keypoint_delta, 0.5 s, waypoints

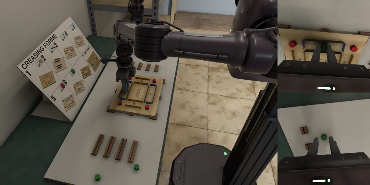R -15 682 1140, 0 100 0, 97 0 -22, 30. L -62 682 774, 0 100 0, 22 0 98, 17. Base. Camera 733, 0 68 73, 100 0 0

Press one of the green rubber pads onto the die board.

R500500500 L500505500496500484504500517 B500500500
